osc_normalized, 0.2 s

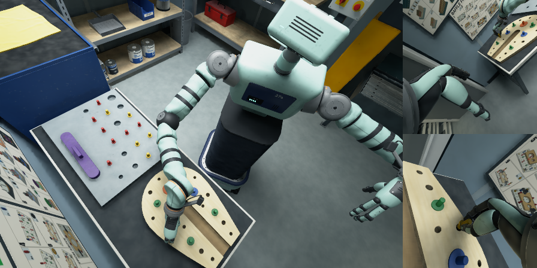R 700 -159 57, 7 2 -100, 99 11 7, 3, tips 14 31 104, 18 50 105, 4 44 105. L 459 307 322, 0 0 -100, -91 42 0, 81, tips 13 10 103, 18 -89 104, 3 -90 105. Base. Camera 743 -134 794, -54 -8 -84, -34 93 13

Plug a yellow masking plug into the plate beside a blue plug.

[-0.002, -0.005, -0.035, 0.000, 0.000, 0.000, 1.00, 0.000, 0.000, 0.000, 0.000, 0.000, 0.000, 0.000, 0.000, 0.000, 0.000, 0.000, 0.000, 0.000, 0.000, 0.000, -1.00, 0.000, 0.000, 0.000, 0.000, 0.000, 0.000, 0.000, 0.000, 0.000, 0.000, 0.000, 0.000]
